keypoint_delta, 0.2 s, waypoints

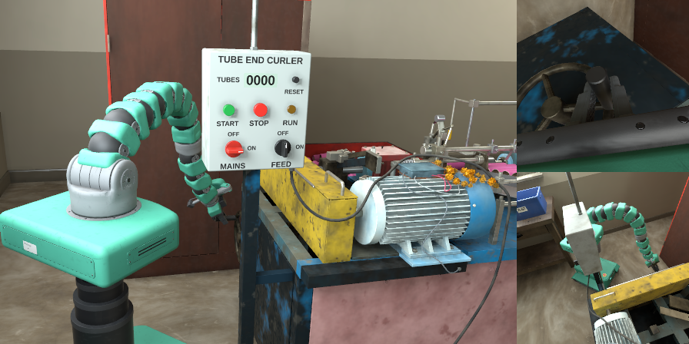R -111 751 1776, 39 80 46, -23 -40 89, 22. Camera 1229, 1 29 96, 100 -4 0

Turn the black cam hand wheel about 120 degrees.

R499508504500498503502501495
